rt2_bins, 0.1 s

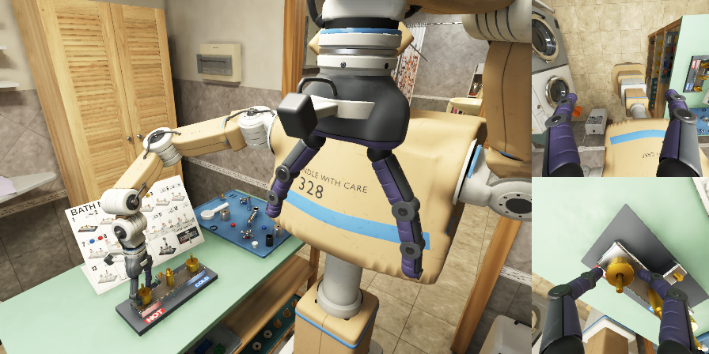R 330 -473 85, 0 0 -100, -77 -64 0, 51, tips 0 -34 146, 0 34 147. L 387 120 594, 1 0 -100, 0 -100 0, 126, tips 0 75 146, 0 -74 147. Base. Camera 619 219 759, -72 -57 -40, -63 78 1

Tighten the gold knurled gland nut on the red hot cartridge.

0 128 128 128 128 128 166 177 128 129 128 128 127 128 128 128 128 128 128 128 0 128 128 128 128 128 128 128 128 128
